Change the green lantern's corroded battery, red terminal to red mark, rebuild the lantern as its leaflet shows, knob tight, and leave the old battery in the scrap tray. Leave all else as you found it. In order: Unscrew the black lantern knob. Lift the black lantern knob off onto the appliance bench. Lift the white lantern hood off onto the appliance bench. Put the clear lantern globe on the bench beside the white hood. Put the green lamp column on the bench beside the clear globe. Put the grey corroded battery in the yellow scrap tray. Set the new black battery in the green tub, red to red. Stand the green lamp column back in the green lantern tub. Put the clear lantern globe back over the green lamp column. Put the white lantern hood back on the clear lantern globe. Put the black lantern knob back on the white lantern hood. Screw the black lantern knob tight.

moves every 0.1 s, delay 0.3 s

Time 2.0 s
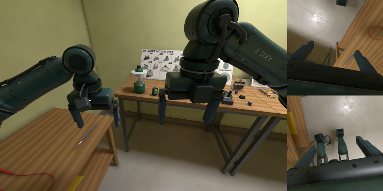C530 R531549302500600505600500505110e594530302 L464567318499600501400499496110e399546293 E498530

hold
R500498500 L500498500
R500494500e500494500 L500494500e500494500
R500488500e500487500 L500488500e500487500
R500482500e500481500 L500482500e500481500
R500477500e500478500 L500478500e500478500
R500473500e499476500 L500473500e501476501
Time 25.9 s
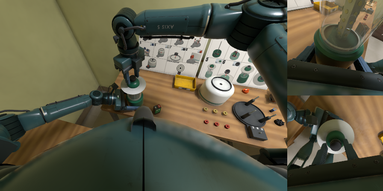C555 R493586335497600503569500572044e560527313 L490634334591539516517500401090e394583275 E500555

R500500499500552500500
R500501499500552500500
R500500500500552500500
R500499500500552500500
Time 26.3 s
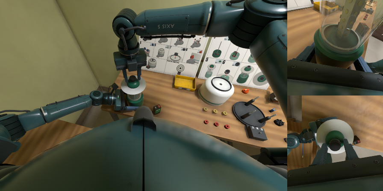C555 R493587331499600505599500515044e560525313 L490634334591539516517500401090e394583275 E500555

R500499500500552500500e499490498
R500500500501552500500
R499500500501552500500
R500500500500552500500
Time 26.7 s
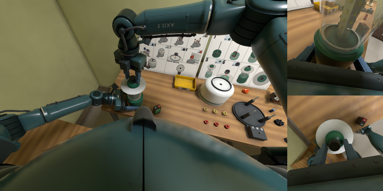C555 R491587328503600504581500441044e560523313 L490634334591539516517500401090e394583275 E500555

R500499500500552501500
R500500500500553501500
R501500500500553500500
R500500500500552500500
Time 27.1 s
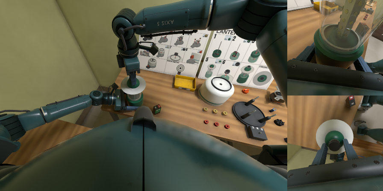C555 R488587327505600502526500403044e559520312 L490634334591539516517500401090e394583275 E500555

R499500500500552500500e496489497
R500500500500552500500
R500500500500552500500
R500500500500552500500
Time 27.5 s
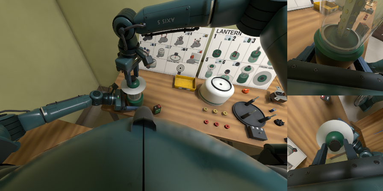C555 R484587330504600497441500419044e559517312 L490634334591539516517500401090e394583275 E500555

R500500500500552500500
R500499500500552500500
R500500500500552500500
R500500500500552500500
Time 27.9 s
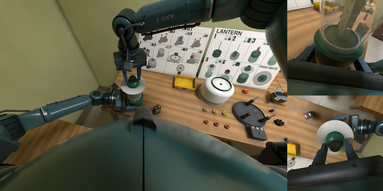C555 R484587333501600496403500474044e557513310 L490634334591539516517500401090e394583275 E500555

R500500500500552500500e493487495
R500500500500552500500
R500500500500550500500
R500500500500541500500
